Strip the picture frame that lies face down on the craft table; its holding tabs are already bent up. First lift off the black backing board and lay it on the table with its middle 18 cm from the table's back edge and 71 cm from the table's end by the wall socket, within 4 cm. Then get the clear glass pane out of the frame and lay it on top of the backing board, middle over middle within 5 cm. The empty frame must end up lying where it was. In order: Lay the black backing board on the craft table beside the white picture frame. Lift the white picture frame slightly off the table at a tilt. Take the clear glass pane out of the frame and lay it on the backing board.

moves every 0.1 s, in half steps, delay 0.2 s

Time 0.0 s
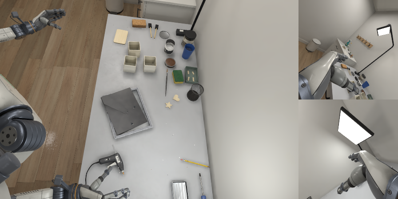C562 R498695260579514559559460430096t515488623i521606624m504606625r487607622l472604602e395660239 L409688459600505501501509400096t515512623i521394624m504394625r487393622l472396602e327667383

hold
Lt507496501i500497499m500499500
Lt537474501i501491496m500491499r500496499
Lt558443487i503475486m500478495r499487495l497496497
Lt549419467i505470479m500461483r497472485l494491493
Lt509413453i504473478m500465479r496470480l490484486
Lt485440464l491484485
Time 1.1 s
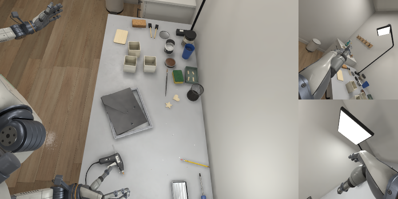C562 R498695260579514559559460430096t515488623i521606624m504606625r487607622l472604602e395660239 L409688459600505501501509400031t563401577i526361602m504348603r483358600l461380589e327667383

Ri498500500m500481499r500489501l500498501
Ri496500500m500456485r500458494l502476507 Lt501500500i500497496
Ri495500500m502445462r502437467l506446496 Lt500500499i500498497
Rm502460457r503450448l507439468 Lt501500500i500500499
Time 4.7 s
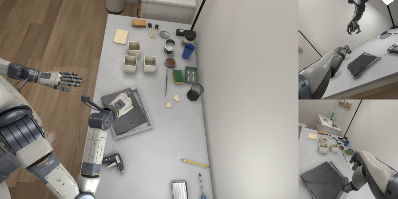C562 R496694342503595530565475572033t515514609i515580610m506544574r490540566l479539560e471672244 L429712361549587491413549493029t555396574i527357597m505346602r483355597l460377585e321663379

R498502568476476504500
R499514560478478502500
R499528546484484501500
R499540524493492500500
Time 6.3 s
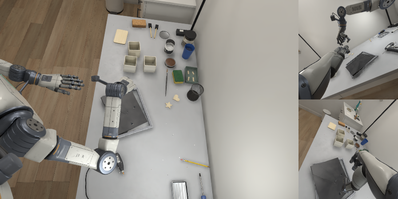C562 R496706362494600502543500590033t515514609i515580610m506544574r490540566l479539560e484678275 L429715360549587491413548495029t555396574i527357597m505346602r483355597l460377585e322665381

R500554500e496546498 L500554500e500550493
R500552500e497546499 L500552500e501548494
R498546501e499544498 L500546500e502544499
R498540501e500540500 L500538500e501540502
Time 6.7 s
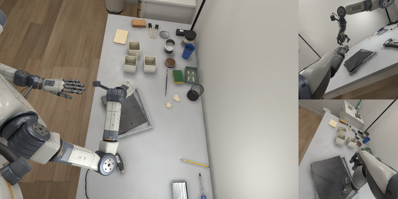C562 R496716362494600502543501590033t515514609i515580610m506544574r490540566l479539560e483687274 L429726360549587491413548494029t555396574i527357597m505346602r483355597l460377585e322674380

R500540500e500540500 L500540500e501540502
R500538500e500540500 L500538500e501540502
R500540500e500540500 L500540500e500540500
R500542500e500542500 L500542500e500542500
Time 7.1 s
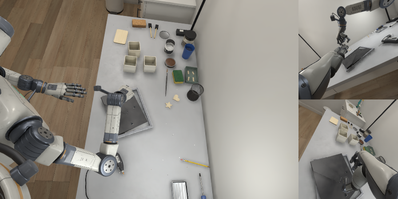C562 R496725362494600502543500590033t515514609i515580610m506544574r490540566l479539560e483697274 L429735360549587491413549495029t555396574i527357597m505346602r483355597l460377585e322684380

R500544500e500542500 L500544500e500544500
R500544500e500544500 L500544500e500544500
R500542500e500542500 L500542500e500542500
R500540500e500540500 L500540500e500540500
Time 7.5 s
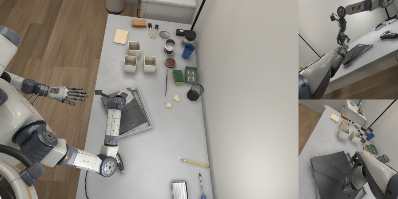C562 R496735362494600502543500590033t515514609i515580610m506544574r490540566l479539560e483706274 L429745360549587491413548495029t555396574i527357597m505346602r483355597l460377585e322693380

R500538500e500540500 L500538500e500538500
R500538500e500540500 L500540500e500540500
R500538500e500540500 L500538500e501540502
R500540500e500540500 L500540500e501540502
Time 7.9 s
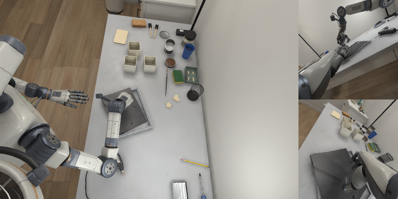C562 R496744362494600502543500590033t515514609i515580610m506544574r490540566l479539560e483715274 L429753360549587491413549495029t555396574i527357597m505346602r483355597l460377585e322702380

R500540500e500540500 L500540500e501540502
R500536500e503538501 L500536500e499538503
R500524500e504534502 L500524500e500532507
R500514500e504522502 L500514500e499518506
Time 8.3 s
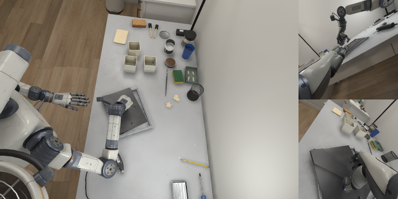C562 R496752362494600502543500590033t515514609i515580610m506544574r490540566l479539560e483724274 L429762360549587491413549495029t555396574i527357597m505346602r483355597l460377585e322711380

Le499506503
hold
hold
hold
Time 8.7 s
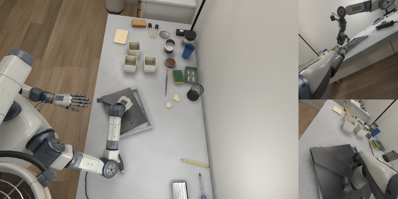C562 R496754362494600502543500590033t515514609i515580610m506544574r490540566l479539560e484728275 L429764360549587491413549495029t555396574i527357597m505346602r483355597l460377585e322715381

hold
R500502500
R501506497
R502510496
R504512495
R501512494
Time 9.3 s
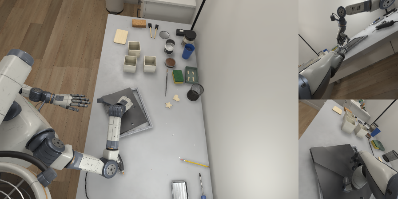C562 R496755362494600502543500590033t515514609i515580610m506544574r490540566l479539560e484728275 L429764360549587491413548495029t555396574i527357597m505346602r483355597l460377585e322715381

R501510494
R502510496500498500500
R502512496
R500512500
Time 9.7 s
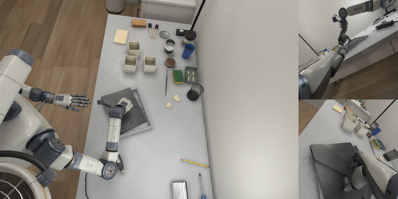C562 R496757361494600502543500590033t515514609i515580610m506544574r490540566l479539560e483729273 L429764360549587491413549495029t555396574i527357597m505346602r483355597l460377585e322715381

R500512500
R498512501
R500512500
R498512501
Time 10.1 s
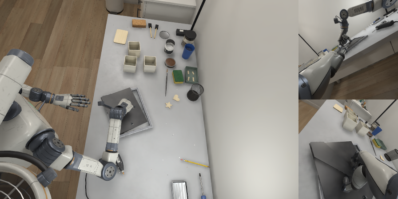C562 R496760360494600502542500591033t515514609i515580610m506544574r490540566l479539560e483729272 L429764360549587491413549495029t555396574i527357597m505346602r483355597l460377585e322715381

R500500500
hold
hold
hold
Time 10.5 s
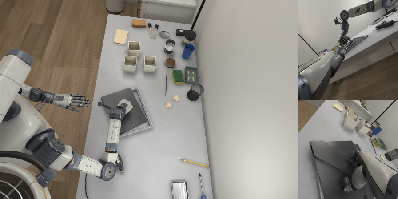C562 R496761360494600502543501591033t515514608i515580610m506544574r490540566l479539560e482729272 L429764360549587491413549495029t555396574i527357597m505346602r483355597l460377585e322715381

hold
hold
Rt501505498i501495498
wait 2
Rt501505499i501495499
Ri501495500
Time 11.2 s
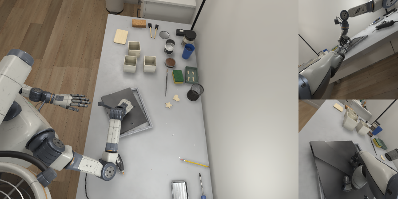C562 R496761361494600502542501591027t516517607i516576608m506544574r490540566l479539560e482729272 L429764360549587491413548495029t555396574i527357597m505346602r483355597l460377585e322715381

Ri500495500
Rt500502500i500498500
Ri500501500
Rt499499500i500497499m500500499
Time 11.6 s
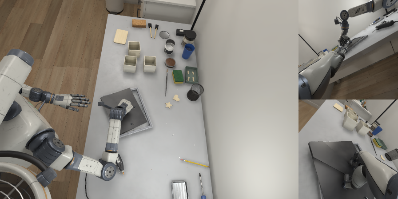C562 R496761361494600502543501591020t517522606i517571608m506544574r490540566l479539560e482729272 L429764360549587491413548495029t555396574i527357597m505346602r483355597l460377585e322715381

Rt500502499i501494498m500500497r500500497l500500498
R500502500t500505498i501491497l501500497
Ri501493497m500500497r500500497
R500504500t501508498i502491497m500500497r500500497l501501497
Rm500500497r500500497
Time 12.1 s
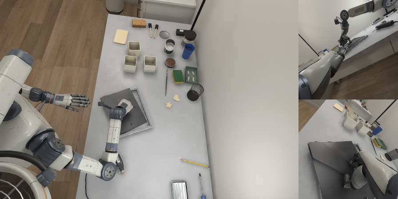C562 R496761360494600502543501591020t517522606i517570608m506544572r490540564l479539558e482729272 L429764360549587491413548495029t555396574i527357597m505346602r483355597l460377585e322715381

Rm500500497r500500497l500500498
Rm500500497r500500497l500500498
hold
Rm500500497r500501497l500501498
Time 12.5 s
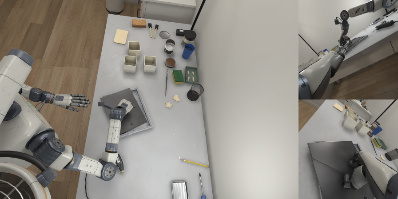C562 R496761360494600502543500590020t517522607i517570608m506544568r490540560l479540555e482729272 L429764360549587491413549495029t555396574i527357597m505346602r483355597l460377585e322715381

hold
Rm500500497l500501498
hold
R500498500m500501498r500501499l500501499
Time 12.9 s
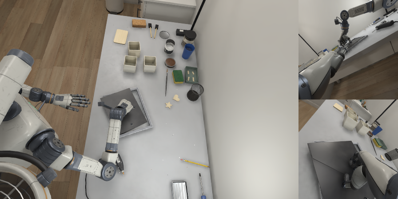C562 R496761360494600502543500590020t517522607i517570608m506544565r490541557l478541552e482729272 L429764360549587491413549495029t555396574i527357597m505346602r483355597l460377585e322715381

R500490500
R500480500
R502468499r499502499
R508462497500502500500
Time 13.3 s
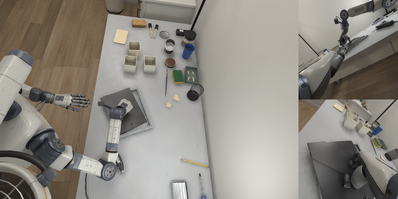C562 R496760360494600502542501591020t517522607i518570608m506545562r490542556l478542551e482729272 L429765360549587491413548495029t555396574i527357597m505346602r483355597l460377585e322715381

R525460491500504500500
R545468485500506500500
R570482476500510500500
R589494469499514498500
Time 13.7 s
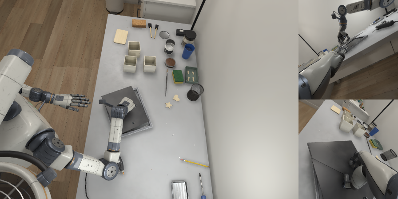C562 R500752359494600502544501590020t517522607i518570608m506545562r490543555l478542551e485727273 L429764360549587491413549495029t555396574i527357597m505346602r483355597l460377585e322715381

R597500466499514498500
R595502467499514498500
R597502466498514497500
R596502464498514497500
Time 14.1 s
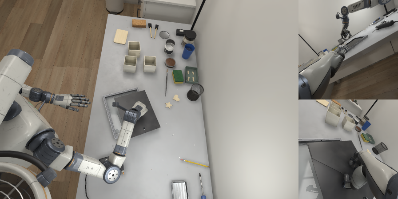C562 R519751352495600502553501585020t517522607i518570608m506545562r490543555l478542551e488722269 L429764360549587491413549495029t555396574i527357597m505346602r483355597l460377585e322715381

R597502466500516496500
R597504466501516497500
R597504466499514498500
R597502466498514497500
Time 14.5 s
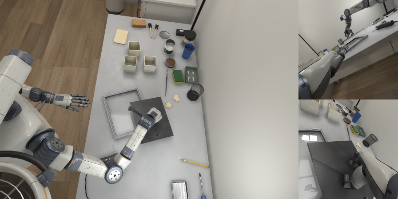C562 R540752345497600502562501578020t517522607i518570608m506545562r490543555l478542551e491719270 L429765360549587491413548495029t555396574i527357597m505346602r483355597l460377585e322715381

R597502466498514497500
R595504467498514497500
R590508470500514496500
R579516475500512496500
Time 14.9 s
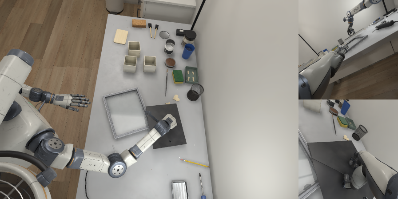C562 R561752337498600501570501572020t517522607i518570608m506545562r490543555l478542551e495714275 L429764360549587491413549495029t555396574i527357597m505346602r483355597l460377585e322715381

R556530483498510497500
R531542492
R512544497
R504534500
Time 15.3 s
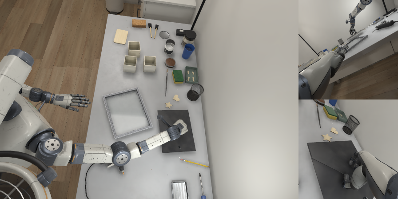C562 R576757331499600500575501566020t517522607i518570608m506545562r490543555l478542551e498707287 L429765360549587491413548495029t555396574i527357597m505346602r483355597l460377585e322715381

R501520502
hold
hold
hold
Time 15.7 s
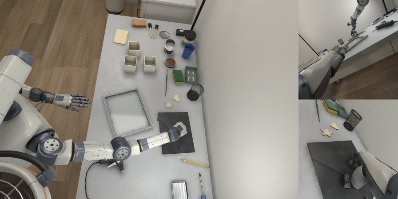C562 R577763331500600500576500566020t517522607i518570608m506545562r490543555l478542551e498705291 L429765360549587491413548495029t555396574i527357597m505346602r483355597l460377585e322715381

R500502500
R500506500
R500510500
R501512502499502498500
R501512502
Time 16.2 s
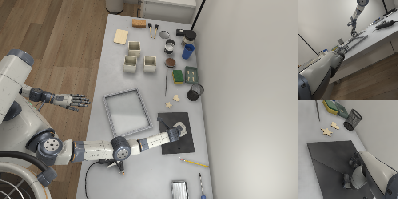C562 R577764331500600500576500566020t517522607i518570608m506545562r490543555l478542551e498705292 L429765360549587491413548495029t555396574i527357597m505346602r483355597l460377585e322715381

R499500498500500500500
hold
hold
hold
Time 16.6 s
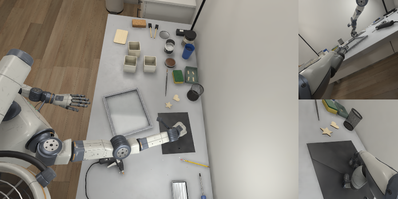C562 R577765331501600500576500565020t517522607i518570608m506545562r490543555l478542551e498705292 L429765360549587491413549495029t555396574i527357597m505346602r483355597l460377585e322715381

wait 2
Rt501505498i500494498
Rt500501500i500499500
Rt500498500i500502500
Rt500496500i500504500
Rt499493501i500508500m500500501r500499501l500500501
Rt499496500i499506500m500499506r500498504l500498504
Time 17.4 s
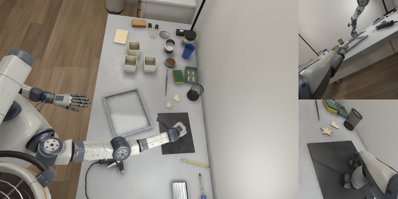C562 R577765331501600500576500565022t517521607i517571608m506545562r490543555l478542551e498706292 L429765360549587491413548495029t555396574i527357597m505346602r483355597l460377585e322715381

Ri499503499m500500507l500499503
Rm500500506r500499506l501498505
Rm500500506r500499504l501500503
Rm500499505r500500502l500500503
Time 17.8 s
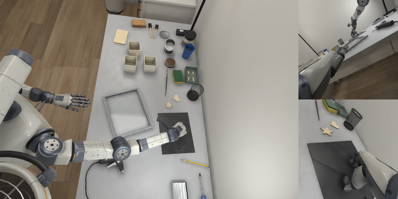C562 R577765331501600500576500565030t516516607i516577608m506544568r490541559l478541554e498706292 L429765360549587491413548495029t555396574i527357597m505346602r483355597l460377585e322715381

Rr500500502l500500502
Rr500500502
hold
R500498500r500500502l501500501 L500498500
R500488500e500484504 L500488500e500488500
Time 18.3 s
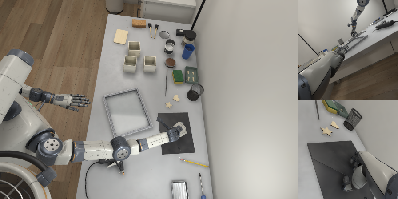C562 R577765331501600500576500565029t516516607i516577607m506543574r490541564l478540558e498706292 L429765360549587491413548495029t555396574i527357597m505346602r483355597l460377585e322715381

R500472500e502466506 L500472500e500472500
R499456503l500499501e501456502 L500458500e500458500
R500448500e500456496 L500448500e499452503
R499446498e501456494 L500446500e499450506
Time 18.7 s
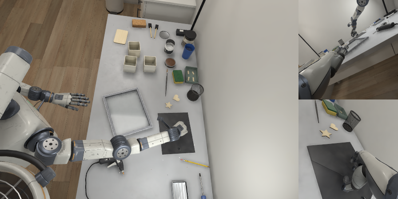C562 R577760331501600500576500565029t516516607i516577607m506543574r490541566l479540559e498702292 L429760360549587491413549495029t555396574i527357597m505346602r483355597l460377585e322712381

R499450498e500456496 L500450500e500452504
R500454500e502454499 L500452500e499454503
R500462500e500454504 L500460500e500460496
R500476500e499458510 L500476500e499472491
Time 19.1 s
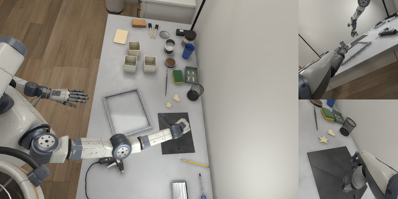C562 R577749331500600500576500565029t516516607i516577607m506543574r490541566l478539560e498693291 L429749360549587491413548495029t555396574i527357597m505346602r483355597l460377585e322701382

Re500478507 L500492500e501488494
hold
R500500500
hold
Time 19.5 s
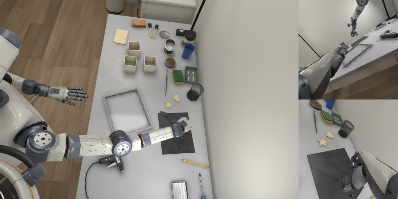C562 R577745331501600500576500565029t516516607i516577607m506543574r490541566l478539560e498685292 L429745360549587491413548495029t555396574i527357597m505346602r483355597l460377585e322694381

hold
R487500499500502500500t500504499i500496500 L505510492
R471500500500504500500 L510522486
R463502498502504499500t500502499i500499500 L512526485
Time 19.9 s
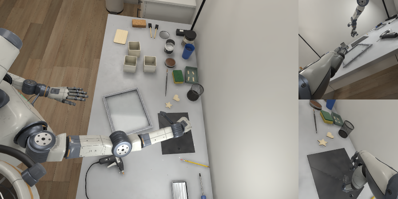C562 R577744331501600500576500565029t516516607i516577607m506543574r490541566l478539560e498685292 L429745360549587491413548495029t555396574i527357597m505346602r483355597l460377585e322695381

R462502501502504499500t500504499i500498499m500500499r500500499l501500499 L512526485
R462502501502504499500t501500500i500499500m500501500r500499500l501500500 L511526484
R452502500502504499500t501503500i501495499m500500499r500500499l501501498 L515532479
R431502500502508496500t501505499i501493498m500500497r500500497l501500497 L523550469
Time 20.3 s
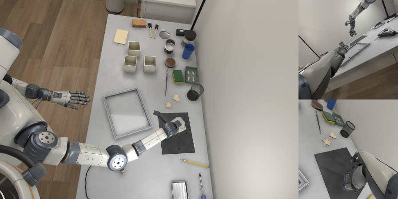C562 R569745331502600500578498562023t516521606i517573607m506543574r490540565l479539559e494695280 L431750356549587491413548495029t555396574i527357597m505346602r483355597l460377585e324700377

R412504500502510496500t500499500i500499500m500500501r500500501l500500501 L528560463
R403504501503510498500t500498501i499503502l500500502 L530562462
R401504502503510498500r500500502l500500502 L525556465
R400506503503510498500 L521548470
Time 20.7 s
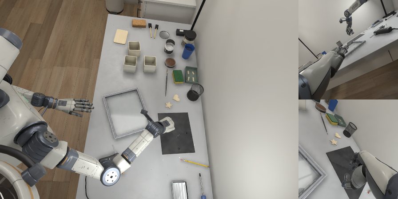C562 R553746331505600501582495557019t517523606i517569606m506544573r490540565l479539559e488701267 L437761349549587491413549495029t555396574i527357597m505346602r483355597l460377585e329710369

R400506500503512498500i500501500 L515534479
R400506500502512496500 L507516488
R400506503502510496500 L501504497
R398506501502510496500
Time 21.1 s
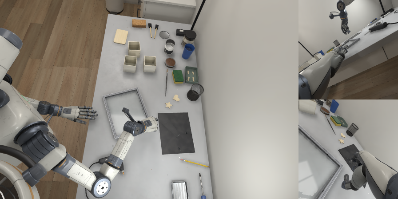C562 R532747332508600504586491550022t517521607i517572608m506544574r490540566l479539560e479706256 L441770343549587491413549495029t555396574i527357597m505346602r483355597l460377585e334717359

R400506500501512497500
R400508503502512499500
R400508503503512498500
R400508500502510496500e447530503
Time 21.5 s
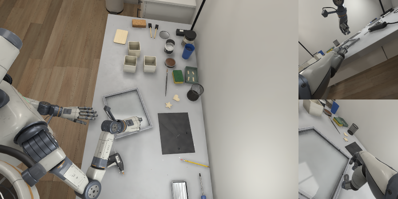C562 R510748332512599505590487542022t517521607i517573608m506544574r490540566l479539560e469712253 L441771343549587491413549495029t555396574i527357597m505346602r483355597l460377585e334717358

R407512500501510497500e448526505
R425526501501508497500e450520504
R449538502501506497500
R474544500
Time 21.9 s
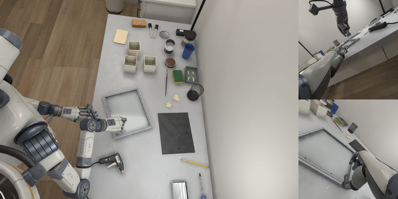C562 R489750332515599506592484535022t517521607i517573608m506544574r490540566l479539560e457719253 L441770343549587491413549495029t555396574i527357597m505346602r483355597l460377585e334717358

R491538501
R498520501
R500504500
hold
